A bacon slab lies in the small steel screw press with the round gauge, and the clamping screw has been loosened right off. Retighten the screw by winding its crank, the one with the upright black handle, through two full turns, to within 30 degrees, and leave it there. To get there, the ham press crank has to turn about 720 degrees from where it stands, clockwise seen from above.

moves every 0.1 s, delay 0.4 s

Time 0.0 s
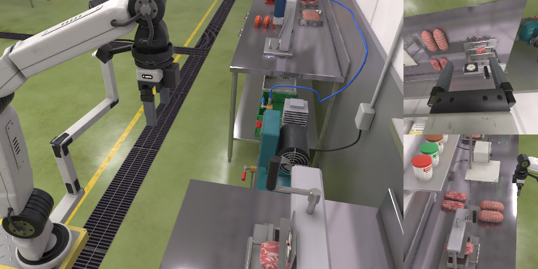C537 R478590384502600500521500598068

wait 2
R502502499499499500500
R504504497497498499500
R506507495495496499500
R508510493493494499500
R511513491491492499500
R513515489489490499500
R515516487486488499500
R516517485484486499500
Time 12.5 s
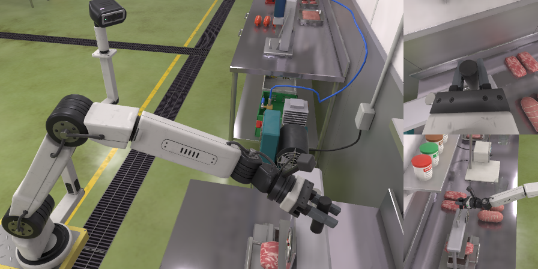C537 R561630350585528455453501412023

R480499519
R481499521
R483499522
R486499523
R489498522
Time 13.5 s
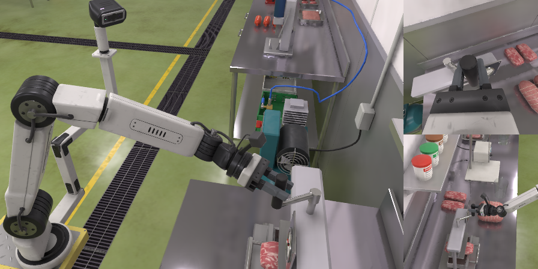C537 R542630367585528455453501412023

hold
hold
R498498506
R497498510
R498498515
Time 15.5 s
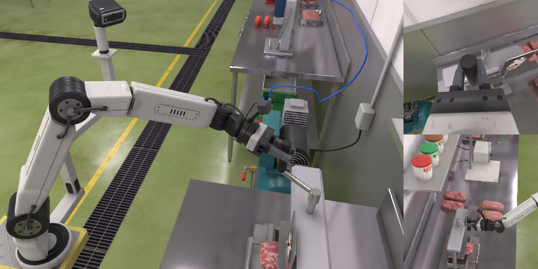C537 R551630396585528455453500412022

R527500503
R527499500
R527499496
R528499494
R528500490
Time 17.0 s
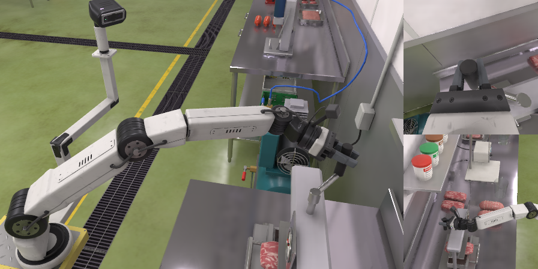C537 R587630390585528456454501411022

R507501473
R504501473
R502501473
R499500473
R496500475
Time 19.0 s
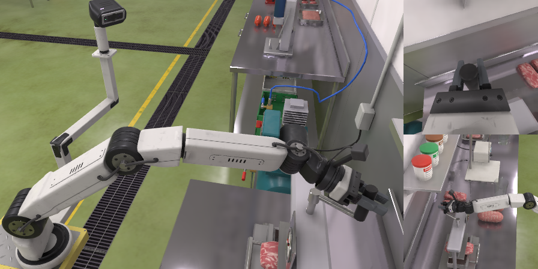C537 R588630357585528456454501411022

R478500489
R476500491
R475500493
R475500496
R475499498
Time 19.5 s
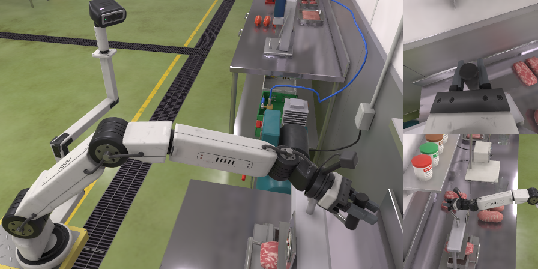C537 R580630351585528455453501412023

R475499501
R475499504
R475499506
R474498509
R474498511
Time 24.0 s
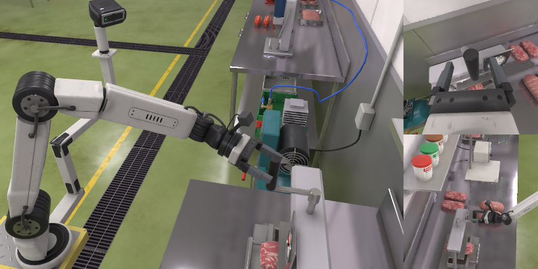C537 R538629383585528456454501411068

R476492512
R479494511
R482494510
R486495508
R490497506
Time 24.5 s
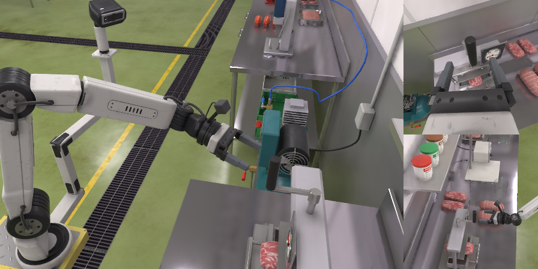C537 R525625389585528456454501411068

R494499504
hold
hold
hold
hold
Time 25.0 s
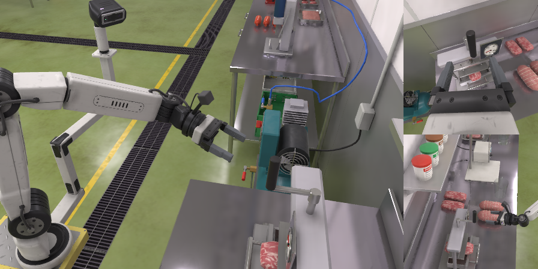C537 R518623393585528456454501411068

hold
hold
hold
hold
hold
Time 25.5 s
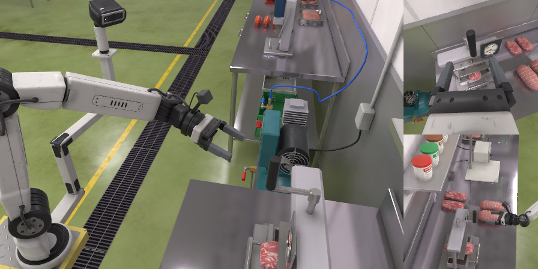C537 R517622394585528456454501411068

hold
hold
hold
hold
hold
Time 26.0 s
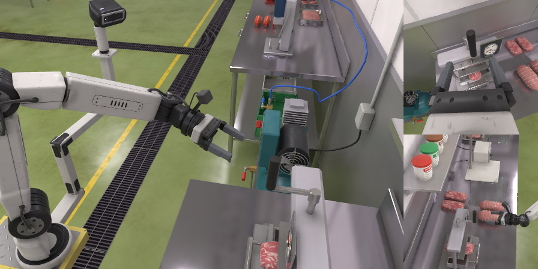C537 R517622394585528456454501411068

hold
hold
hold
hold
hold
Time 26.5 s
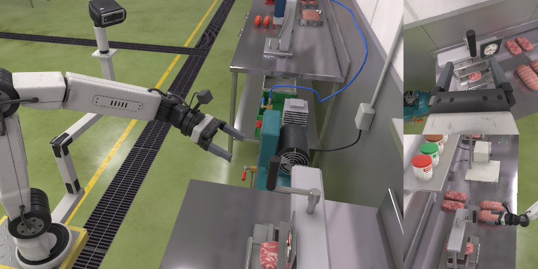C537 R517622394585528456454501411068

done
